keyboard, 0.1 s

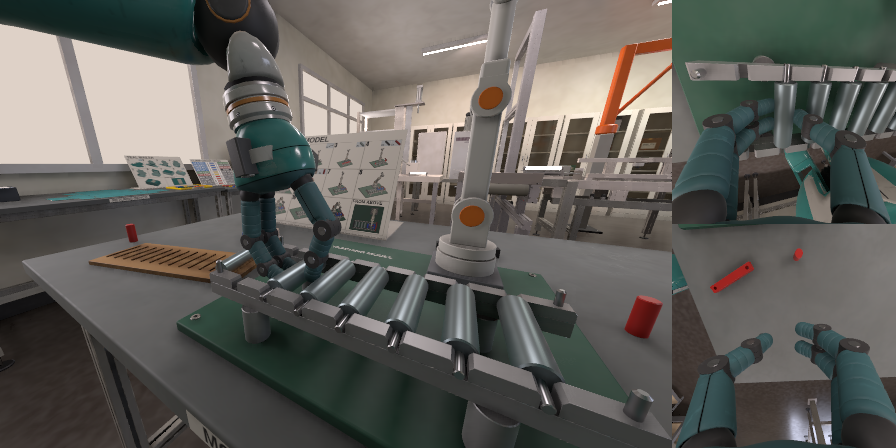R 395 -29 123, 0 100 0, 48 0 88, 24, tips 0 -21 145, 12 20 146, -12 20 146. L -40 108 219, 21 97 -11, 85 -24 -46, 16, tips 0 17 144, 12 -16 146, -12 -16 146. Base. Head -2 15. Camera 164, 0 26 97, 100 0 0

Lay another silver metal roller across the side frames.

R> a4 w11 q1 z2 L> a1 f1 w1 x13 thumb 0 8 2 index 0 -8 2 middle 0 -7 2
